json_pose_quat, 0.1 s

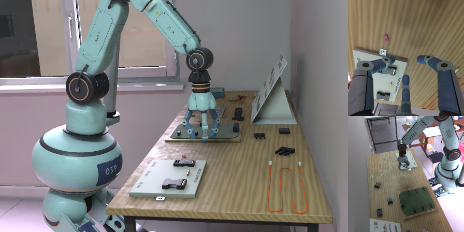R 388 41 87, 0 0 -100, 100 4 0, 54, tips 0 -35 146, 31 18 146, -30 17 146. Base. Camera 961 -1192 482, -47 85 -23, 88 47 -5
{"arm": {"position": [0.388, 0.041, 0.087], "rotation": [0.002, 0.693, 0.721, -0.001], "gripper": 0.054, "thumb": [0.000, -0.035, 0.146], "index": [0.031, 0.018, 0.146], "middle": [-0.030, 0.017, 0.146]}, "base": [0.000, 0.000, 0.000]}

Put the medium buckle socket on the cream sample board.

{"arm": {"position": [0.406, 0.072, 0.089], "rotation": [0.001, 0.719, 0.695, -0.001], "gripper": 0.055, "middle": [-0.031, 0.017, 0.146]}}
